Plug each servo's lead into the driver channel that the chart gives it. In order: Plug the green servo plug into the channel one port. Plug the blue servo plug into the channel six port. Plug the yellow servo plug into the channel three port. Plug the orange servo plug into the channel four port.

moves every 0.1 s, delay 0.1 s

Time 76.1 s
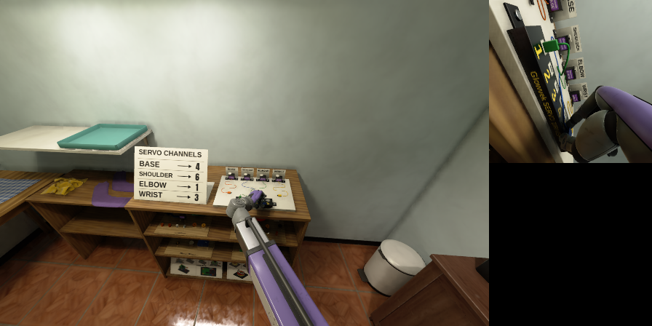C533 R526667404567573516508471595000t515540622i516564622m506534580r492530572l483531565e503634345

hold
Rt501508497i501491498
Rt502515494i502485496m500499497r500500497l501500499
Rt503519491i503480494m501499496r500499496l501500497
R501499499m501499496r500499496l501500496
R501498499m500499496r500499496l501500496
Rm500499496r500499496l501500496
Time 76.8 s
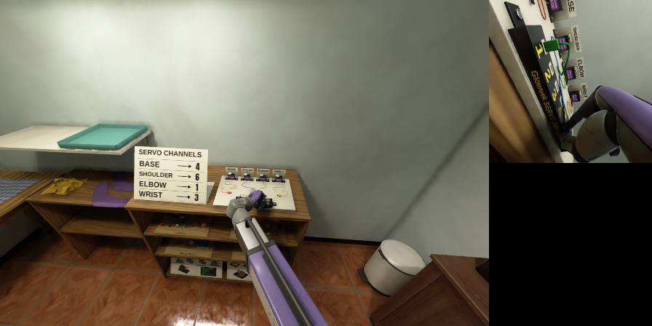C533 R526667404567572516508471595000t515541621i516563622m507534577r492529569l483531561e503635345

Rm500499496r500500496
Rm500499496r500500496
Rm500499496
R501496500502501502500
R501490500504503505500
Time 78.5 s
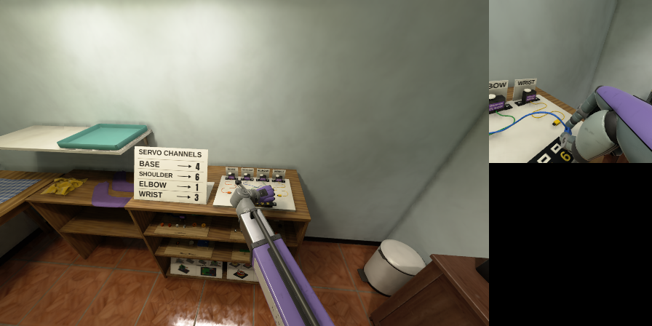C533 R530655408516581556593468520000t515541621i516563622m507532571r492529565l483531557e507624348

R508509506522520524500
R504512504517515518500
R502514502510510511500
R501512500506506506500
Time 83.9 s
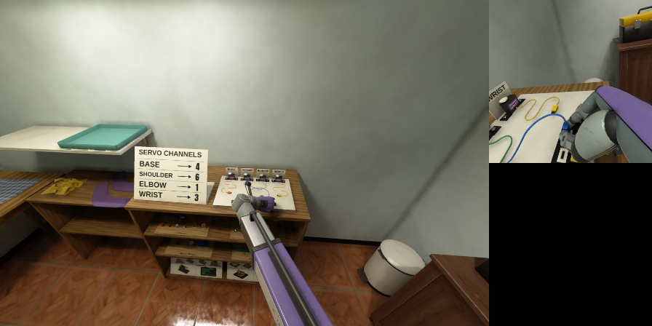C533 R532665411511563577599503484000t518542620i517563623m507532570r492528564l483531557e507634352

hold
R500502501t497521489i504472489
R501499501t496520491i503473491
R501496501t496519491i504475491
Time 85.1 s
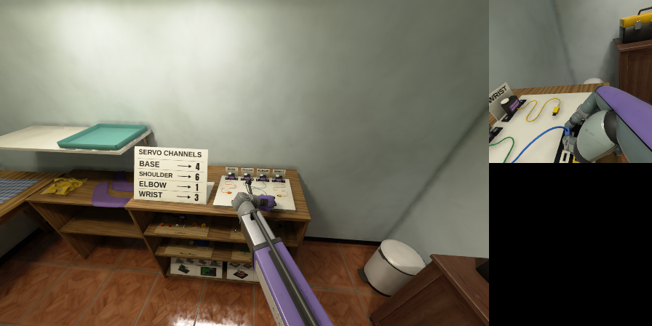C533 R532663411511564576599503484000t509540621i516561622m507532570r492528564l483531557e508632352

Rt508520491
hold
R500498499t508519491i502485495
R500497499t507518492i502487496
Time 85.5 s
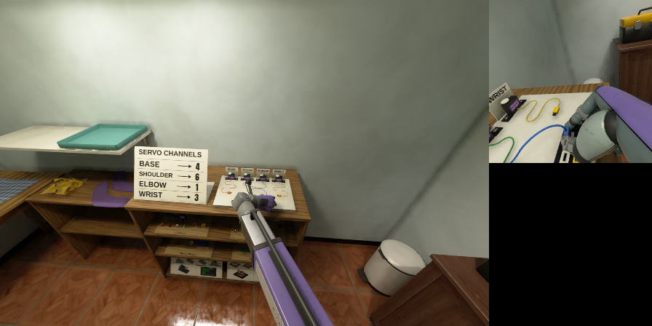C533 R532663411511564576599503484000t512539622i516560622m507532570r492528564l483531557e508632352

Rt506517493i502488497
Rt504514494
Rt502513495i501487497
hold
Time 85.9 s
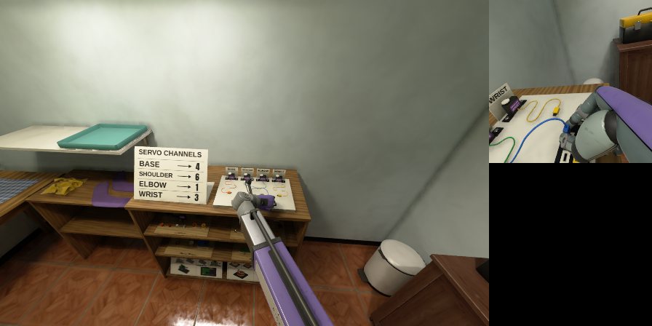C533 R532663411511564576599503484000t516540622i517562622m507532570r492528564l483531557e507632351

Rt502513495i501488497
hold
hold
Ri501490497
hold
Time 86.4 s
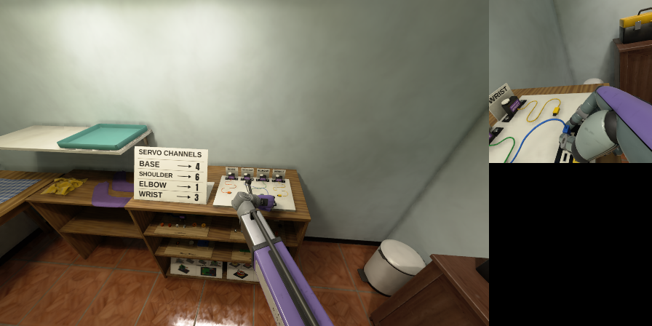C533 R532663411511564576599503484000t515539622i516562622m507532570r492528564l483531557e507632351

Rt502513495
Rt502512495i502488497
hold
R502499500498498500500
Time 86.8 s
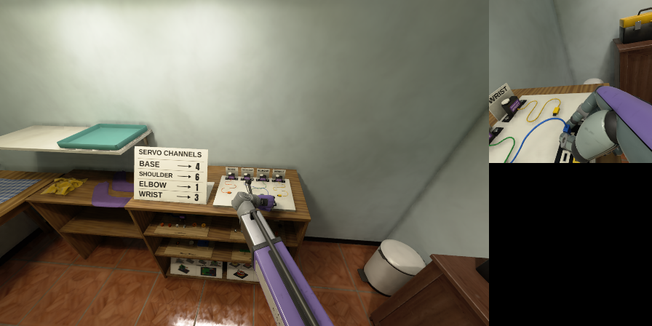C533 R532663411511564576599503484000t516540622i516563622m507532570r492528564l483531557e507632351

R503499500495496501500
R504499500494495501500
R503499500494495501500
R502499499496496501500
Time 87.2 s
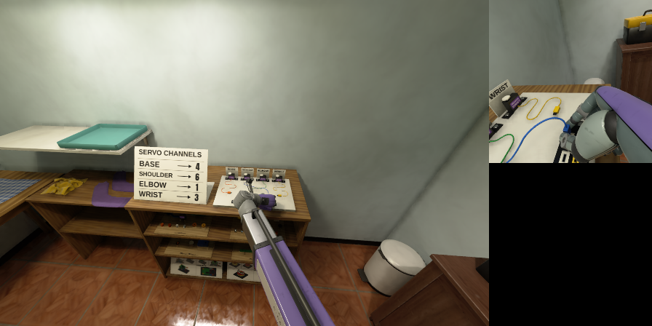C533 R532663411508567574599503487000t516541622i516563622m507532570r492528564l483531557e509630352

hold
R501499499
hold
hold
hold
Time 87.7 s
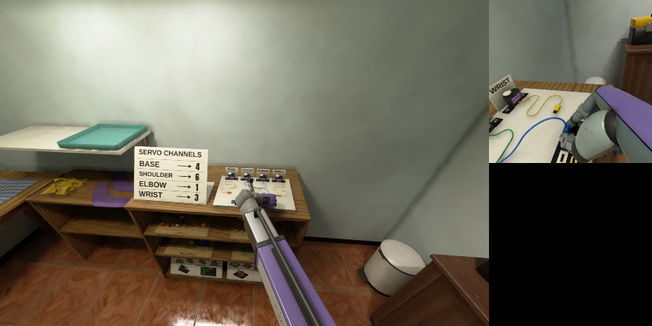C533 R533663411504570571600503491000t516541622i516563622m507532570r492528564l483531557e511629352

hold
R501500499
hold
hold
R501499500
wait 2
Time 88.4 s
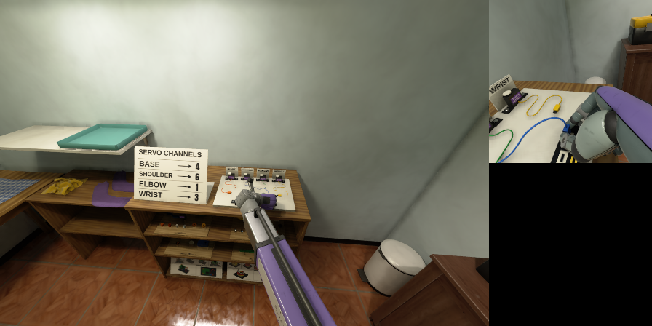C533 R533663411504570571600503491000t516541622i516563622m507532570r492528564l483531557e511629352

hold
R500499499499500499500
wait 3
R501501499
R501502498
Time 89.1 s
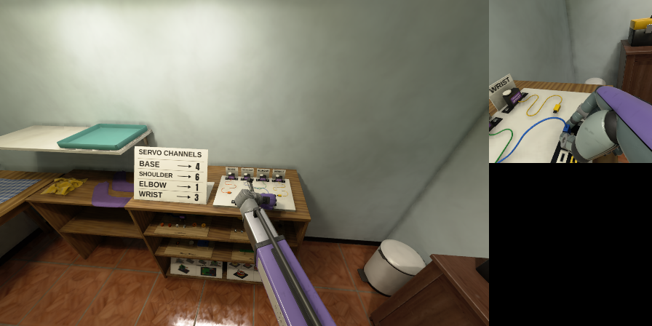C533 R533663411505571570600502491000t516541622i516563622m507532570r492528564l483531557e510629352

R500503499
R500503499
R500503500500500499500
R500503499
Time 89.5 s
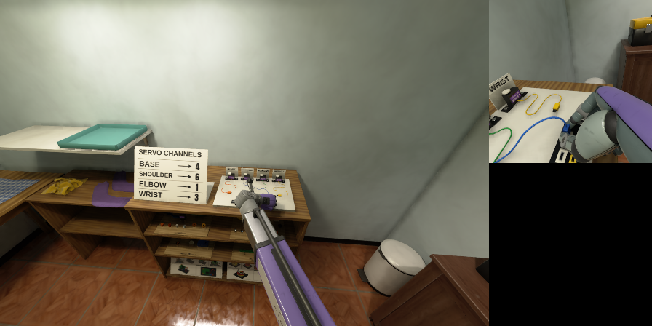C533 R533664411505571571600502491000t516541622i516563622m507532570r492528564l483531557e510630352

R500503499
hold
hold
Rt499511495i501488497
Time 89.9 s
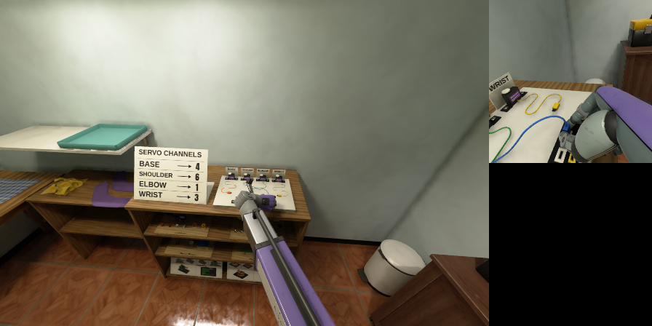C533 R532665411506571571600501491000t517541621i516563622m507532570r492528564l483531557e510631352

hold
Rt500518491i503479494m500500501r500501499
Rt503527485i506469489
Rt503527485i506468488
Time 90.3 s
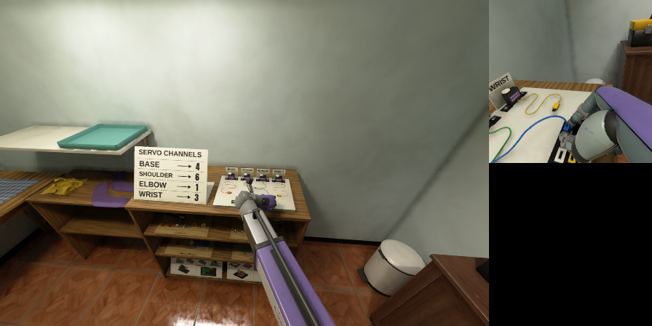C533 R532665411506571571600501491000t516542621i516564622m507532570r492529564l483531557e510631352

hold
Rt503528484i506470488m500500499
hold
hold
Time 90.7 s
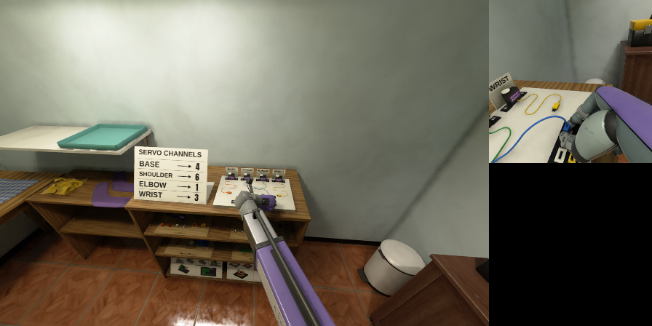C533 R532665411506571571600501491000t516542621i516563622m507532571r492529564l483531557e510631352

R500502500500500500500
R500505500500500499500
R500507500500500498500
R500507500499500498500
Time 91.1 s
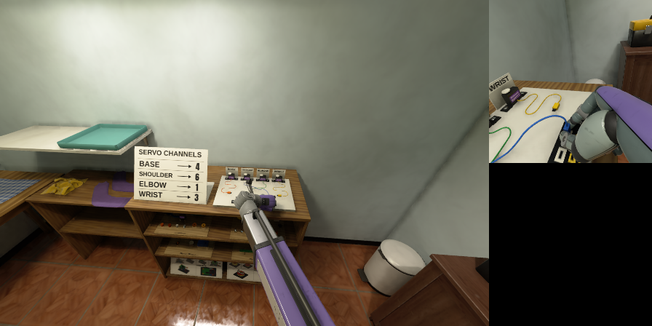C533 R532665411506570571600500491000t516542621i516563622m507532570r492529564l483531557e509631352

R500507500499500498500t502527485
R500508500
R501500500500500501500
hold
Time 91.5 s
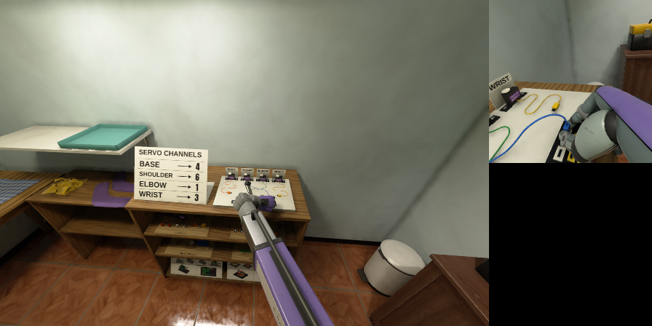C533 R532666411509570571600497491000t518542621i516563622m507532570r492529564l483531557e509633352

hold
hold
hold
hold
R501499500500500503500
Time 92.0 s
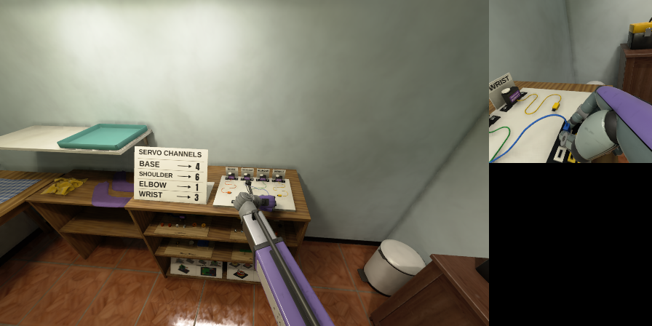C533 R530663415508570571600498491000t517542621i516563622m507532570r492529564l483531557e507630356

R502497500500500505500
hold
Rt504527485i506469488
R501500499
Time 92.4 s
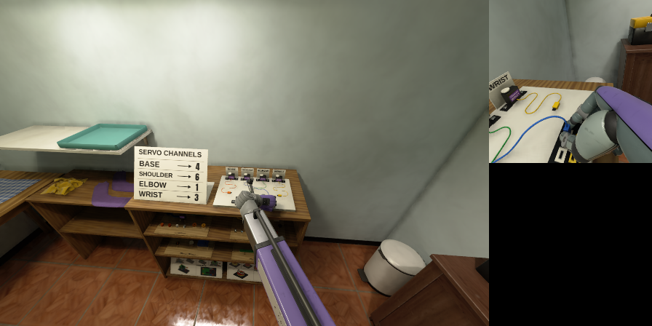C533 R530663415505571571600502491000t515542621i516563622m507532570r492529564l483531557e508629356

hold
hold
hold
Rt502515494i502484496r500500499
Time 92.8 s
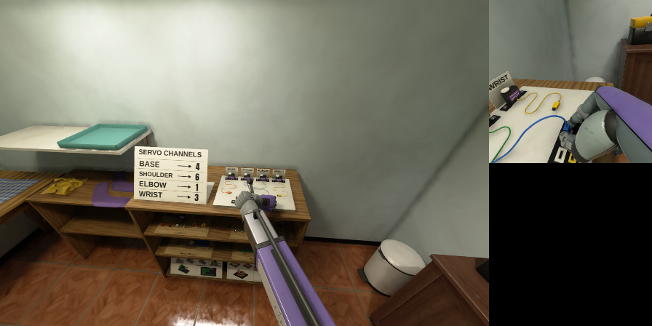C533 R533666411505570571600502491000t516542621i516563622m507532570r492529564l483531557e510631352

Rt499500500i500501500r500500499l499500500
Rt500499500r499500500l499500500
Ri500501500r499500500l501500500
Rt500500499r500500501l501500500
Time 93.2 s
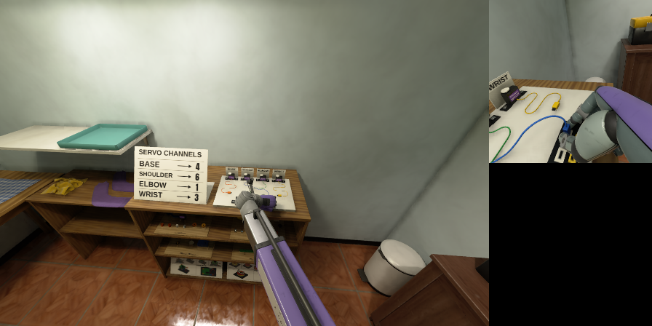C533 R533666411505571571600502491000t516540622i515565623m507532570r492529564l482531557e510631352

Rt500499499i500501500r501500500
Rt500497499i500503500
Rt500497500i499504501
hold
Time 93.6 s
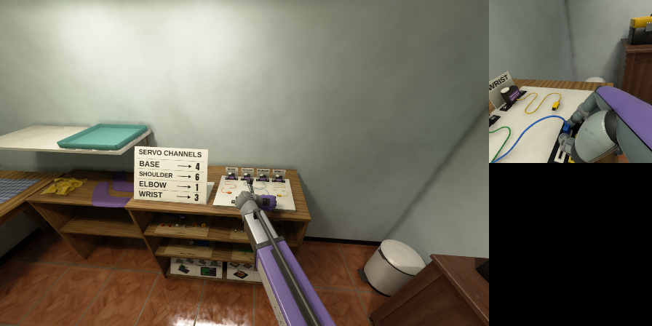C533 R533666411505571571600502491000t516538621i516565622m507532570r493529565l483531557e510631352

Ri499504500
R503500499
R505499499
R506499499t500501500
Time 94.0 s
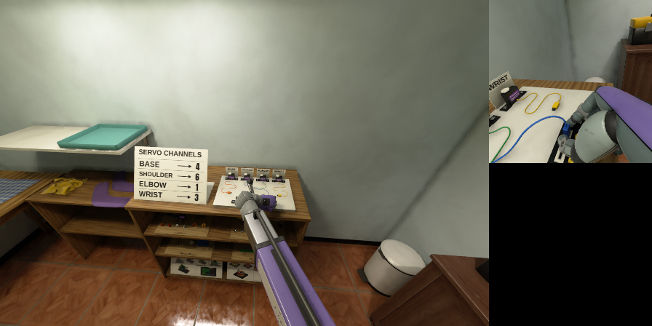C533 R533666411505570571600502491000t516536621i515568623m507532570r493529565l483531557e511631352

R504499500500500501500
Ri499501500
Ri500498500
Ri500496500
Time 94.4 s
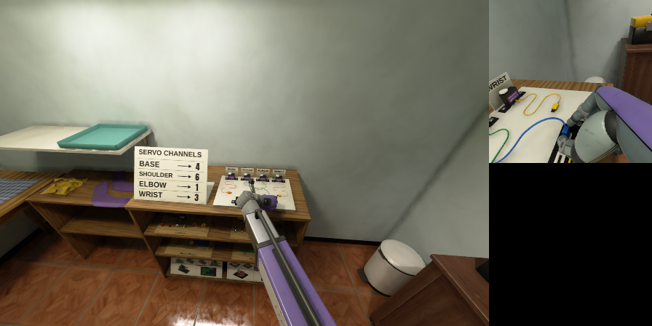C533 R534665411504571571600503491000t516535621i515569623m507532570r493529565l483531557e512631352

hold
Rt500503499i500496500
R500499499t501504499i501495500
R500497496
R501494492
R501486488500499500500t500504499
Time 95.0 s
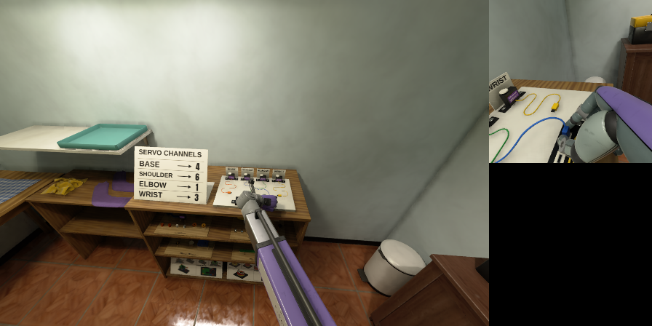C533 R534665411504571571600503491000t516536621i516563622m507532570r493529565l483531557e512631351

R502479486500496500500i500501500
R507474491500487500500
R514475499500477499500t499495501m500500503r499500504l500499504
R519481508499467499500t499493501m500502510r499499506l500499507
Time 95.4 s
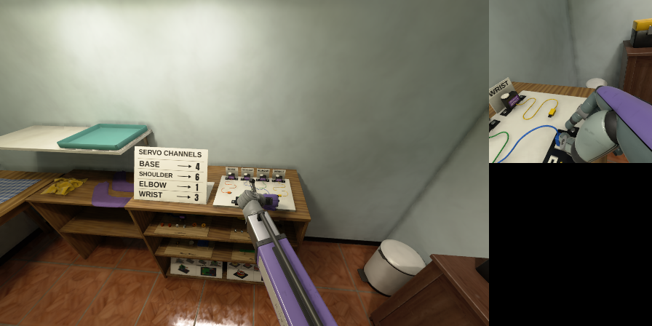C533 R534659407500571571600503497000t516539621i516564622m507532570r493529565l483531557e514625346

R522488513499460499500t499493501m500501508r499501509l500501507
R523494515500456499500m499503511l500501505
R524498515501455499500m499503508r499502505
R524500516501456499500m500502507r499502504l500501506
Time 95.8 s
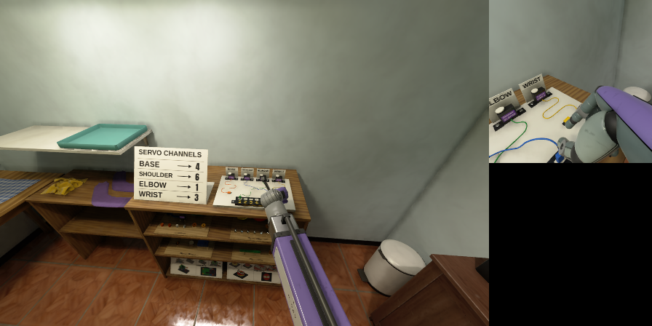C533 R540654411469573561590502543002t515532622i516564623m507534579r492529573l482531564e535621341

R524501517501457499500t500499500r500501503
R523502518501457499500l500501502
R522503518501457499500m500501501l500501502
R520508516501462499500
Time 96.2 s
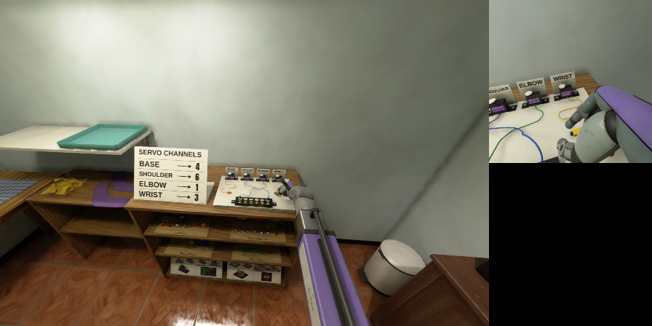C533 R547655416442574535553501584004t515531622i516564623m507536586r491531578l482532569e561622348

R518514514501469500500
R514518511500478500500
R510517507500487500500
R506511503500494500500
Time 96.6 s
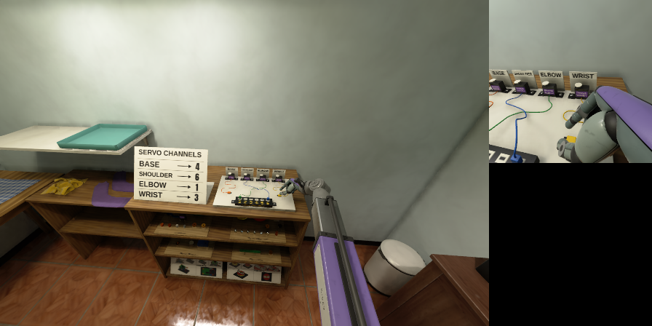C533 R553660421434574510514500599004t515531622i516564623m506537587r492531578l482532570e579626363

hold
hold
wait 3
R499499499
hold
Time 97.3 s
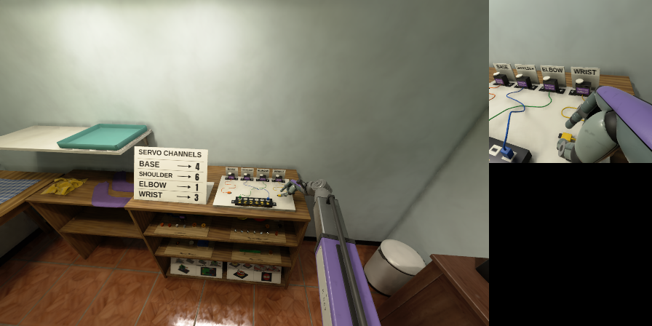C533 R555663422433574506509500600004t515531622i516564623m506537587r492531578l482532570e582628366

hold
hold
R500503503500499500500
R500507506
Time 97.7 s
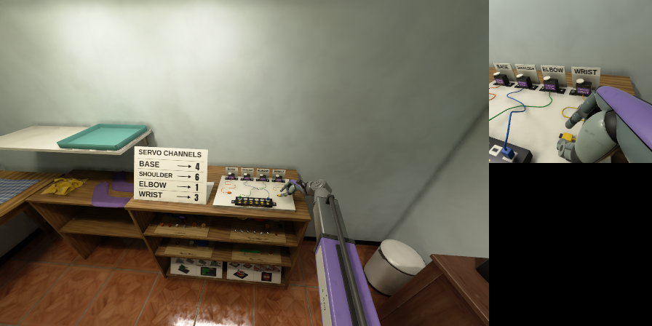C533 R554663422433574506509500600004t515531622i516564623m506537587r492531578l482532570e582628366

R500512508
R500514506
R500512504
R500508501
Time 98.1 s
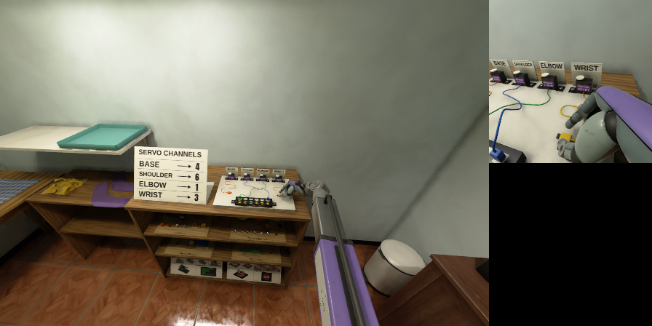C533 R554668425433574505508500600004t515531622i516564623m506537587r492531578l482532570e582632369

hold
hold
R501499499
hold
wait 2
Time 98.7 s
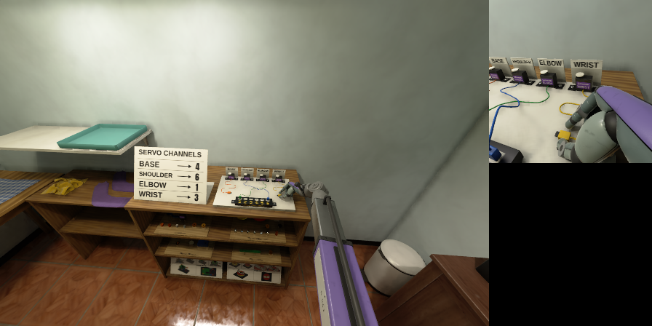C533 R554670425433574505508500600005t515531622i516564623m506537587r492531578l482532570e582634370

Rt500501501i500498500
R501500498t499504500i500495499
Rt499505500
Rt499506500i500496499
hold
Rt499498500i499505501
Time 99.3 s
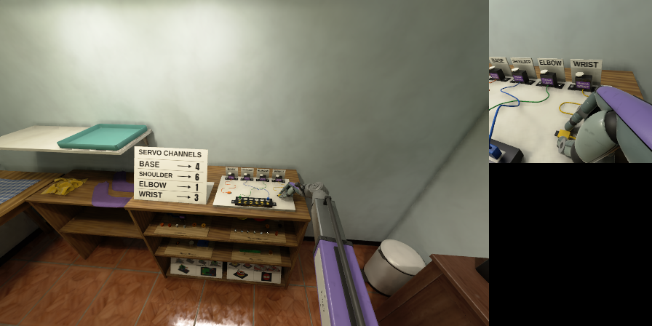C533 R554670425433574505508500600000t516534622i516560622m506537587r492531578l482532570e582634369

Rt499501498i500502500m500499498r500500498l500500499
Ri500501500m500498496r500499496l501500498
Rt499503499i500498500m500498496l501499497
Rm500498496r500499496l501499497
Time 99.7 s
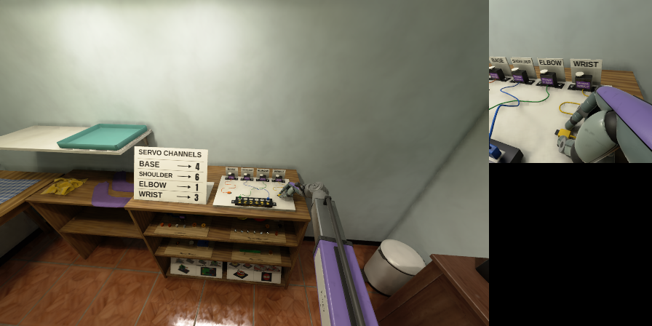C533 R554670425433574505508500600000t516535621i516562622m507536585r492531577l482532569e582634369

Rm500499497r500499496
Rt499503500i500498500
Rt499503499i500497499m500500498
R500499498t499504499
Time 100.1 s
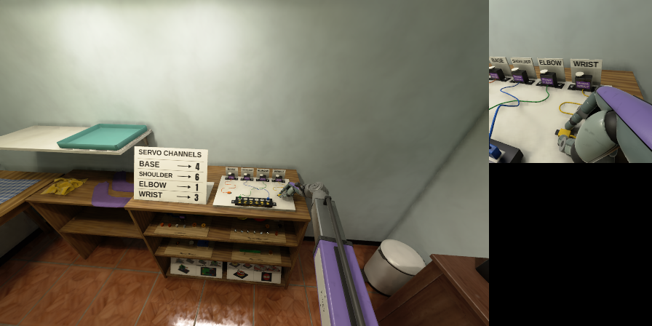C533 R554670425433574505508500600000t516536622i516561622m507534581r492530573l483531565e582634369

R500499495r500500498
R499499488
R499498479i501496500
R498498471
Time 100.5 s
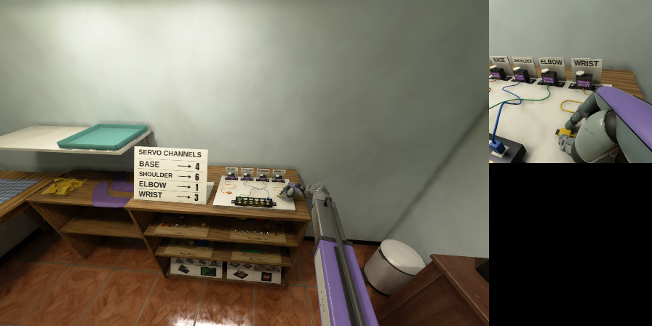C533 R554670422433574505508500600000t516538621i516561622m507534580r492530572l483531565e582634368

R498498466
R497499464
R497499464
R497499469
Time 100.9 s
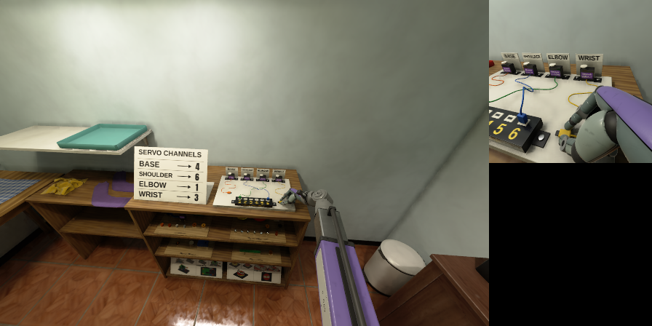C533 R553670410433574506509500600000t515537622i517560622m507534580r492530572l483531565e581633356

R498499476t502503499i500497499
R500500485503499500500
R501502491506499499500
R501503495512499499500
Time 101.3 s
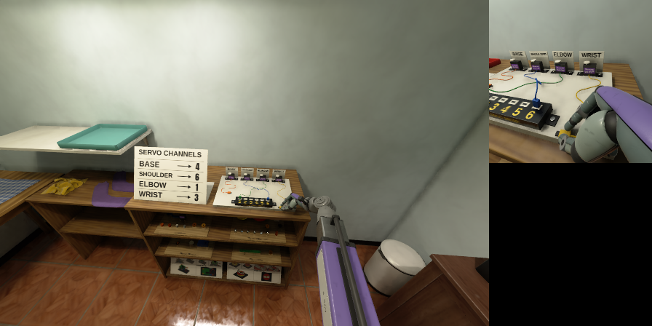C533 R552670402433574507508498600000t517538621i516559622m507534580r492530572l483531565e579634347

R500505496516500499500
R500506497518500499500
R500507498516500498500t498502500
R500506499511500499500
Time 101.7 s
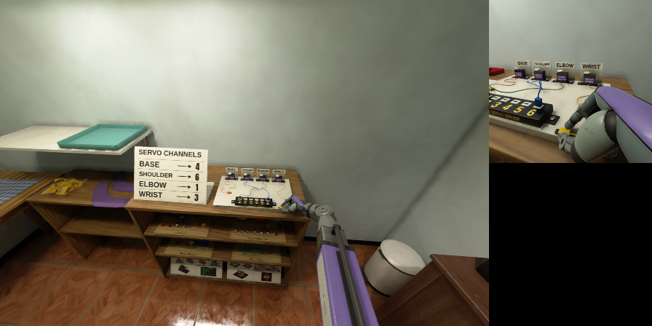C533 R552671401435572522508478597000t518538621i516562622m507534580r492530572l483531565e579639341

hold
hold
R500501500
hold
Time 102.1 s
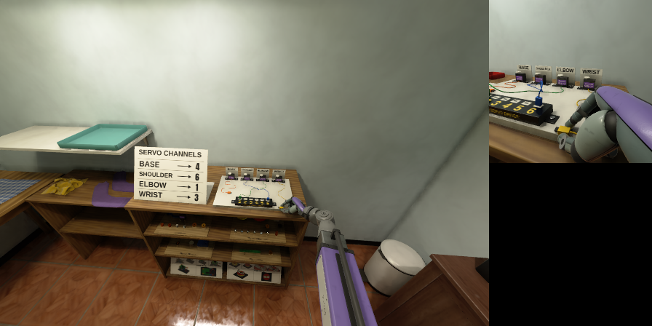C533 R552672401435571527508471595000t517538622i516562622m507534580r492530572l483531565e579643338

Rt499504499i501492499
Rt499509497i502487497m500500499r500500497l501500499
Rt500515494i503481495m500499496r500499496l501500497
R500500500i503481494r500499496l501500496
R500499500m500499496r500499496l501500496
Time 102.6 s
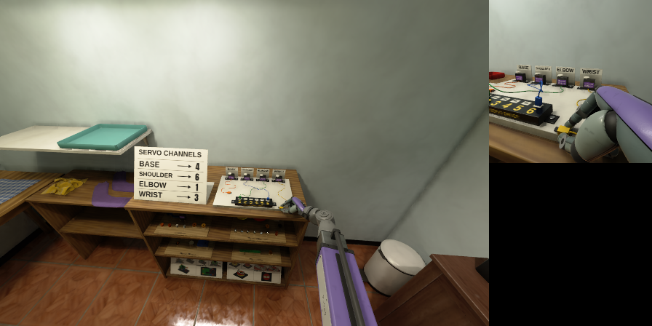C533 R552672402435571527508471595000t517538622i517560622m507534577r492529570l483531562e579643338

Rm500499496r500499496l501500497
Rt500516493i501484495m500499496r500500496l501500497
Rm500500496
hold
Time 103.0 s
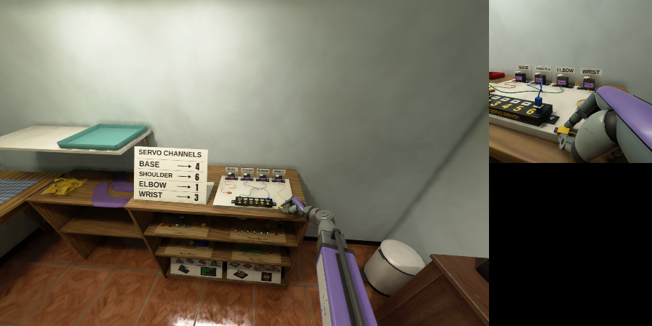C533 R552672401435571527508471595000t517538622i517560622m507532573r492528566l483531558e579643338

Ri503483495m500500498r499500497
R500496500501500499500
R500491500501499498500
R497483500504496495500t501514494i501487496
